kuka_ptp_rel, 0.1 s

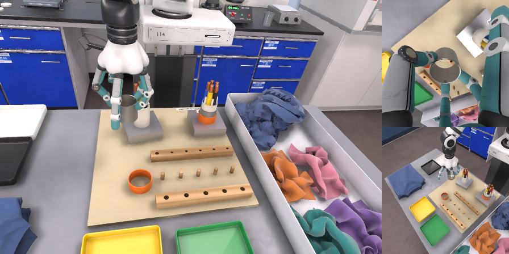R joints 22 18 119 0 43 -115, 483 -169 206, 0 0 -100, -5 100 0, 49, tips 0 -35 146, 100 -32 140, 19 26 147, -19 25 146, -90 -29 145. Torso joints 756. Camera 995 -156 548, -74 23 -63, 21 97 11

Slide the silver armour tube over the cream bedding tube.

PTP_REL {A1 -0.05, A2 -2.60, A3 1.53, A4 -0.05, A5 0.93, A6 1.61}
GRIP(34.4)
